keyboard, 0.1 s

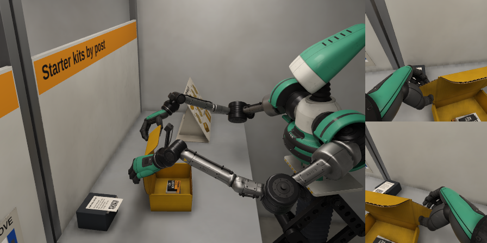R -136 619 1314, -6 81 -58, -100 -1 9, 30, tips 15 25 125, 21 69 126, 4 70 125, -13 70 122, -28 72 109. L -133 619 1024, -4 81 58, 100 1 6, 30, tips 15 -24 124, 21 -69 125, 4 -69 125, -12 -70 122, -27 -72 109. Base. Camera 809, 0 38 92, 100 0 0

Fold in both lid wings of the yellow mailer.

R> x7 thumb 0 6 0 index 0 -6 0 middle 0 -5 0 ring 0 -5 0 little 0 -5 0 L> x5 thumb 0 -5 0 index 0 4 0 middle 0 3 0 ring 0 5 0 little 0 5 0
